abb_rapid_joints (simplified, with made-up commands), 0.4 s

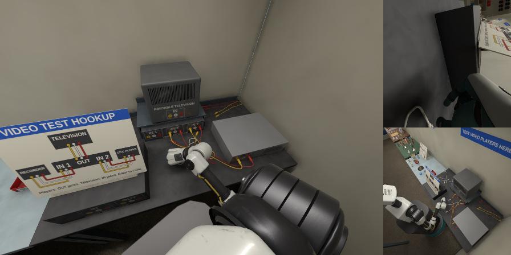R joints -14 12 129 34 -64 -80, 407 -207 48, 62 -19 -76, 28 96 0, 11, tips 15 29 124, 15 65 125, 7 43 74, -10 40 66, -21 39 59. Torso joints 366. Base. Head -38 45. Camera 65 -54 668, 54 -43 -72, -62 -79 1
MoveAbsJ [-13.6,12.2,128.7,34.0,-64.4,-80.1], v10, fine, tool0;
g_MoveTo 10.5;
Set_thumb [15.0,28.9,124.1];
Set_index [15.0,65.4,125.2];
Set_middle [6.6,43.5,74.2];
Set_ring [-9.6,39.8,65.7];
Set_little [-21.1,38.8,59.2];
Set_torso [366.1];
Set_base [0.0,0.0,0.0];
Set_head [-38.2,45.2];

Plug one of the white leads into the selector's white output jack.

MoveAbsJ [-8.7,5.7,122.2,19.4,-60.4,-71.9], v150, fine, tool0;
g_MoveTo 10.8;
Set_thumb [14.9,29.1,124.1];
Set_index [14.8,65.1,125.1];
Set_middle [6.6,43.6,74.4];
Set_ring [-9.7,39.8,65.7];
Set_little [-20.9,38.8,59.3];
Set_base [-0.1,0.1,0.0];
